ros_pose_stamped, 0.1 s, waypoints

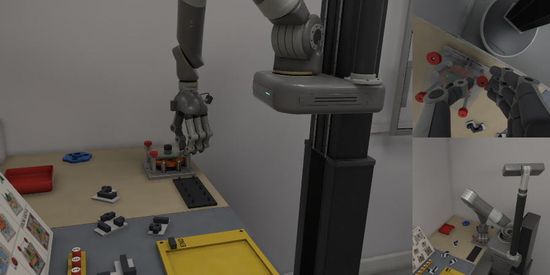R 355 -100 96, 0 0 -100, -55 84 0, 31, tips 0 -28 176, 30 26 178, 0 27 178, -30 26 178. Base. Camera 500 1082 467, -16 -95 -28, -99 16 2
pose: {position: {x: 0.3552, y: -0.1000, z: 0.0965}, orientation: {x: 0.285, y: -0.959, z: -0.001, w: 0.000}}
gripper: {position: 0.0315}
thumb: {thumb_x: 0.0000, thumb_y: -0.0281, thumb_z: 0.1755}
index: {index_x: 0.0303, index_y: 0.0263, index_z: 0.1781}
middle: {middle_x: 0.0000, middle_y: 0.0267, middle_z: 0.1781}
ring: {ring_x: -0.0303, ring_y: 0.0255, ring_z: 0.1780}
base: {forward: 0.0000, left: 0.0000, turn_left: 0.000}

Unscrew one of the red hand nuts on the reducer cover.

pose: {position: {x: 0.3553, y: -0.1001, z: 0.0964}, orientation: {x: 0.290, y: -0.957, z: -0.001, w: 0.000}}
gripper: {position: 0.0088}
thumb: {thumb_x: 0.0000, thumb_y: -0.0165, thumb_z: 0.1755}
index: {index_x: 0.0303, index_y: 0.0139, index_z: 0.1782}
middle: {middle_x: 0.0000, middle_y: 0.0143, middle_z: 0.1781}
ring: {ring_x: -0.0303, ring_y: 0.0135, ring_z: 0.1780}
base: {forward: 0.0002, left: 0.0000, turn_left: 0.000}
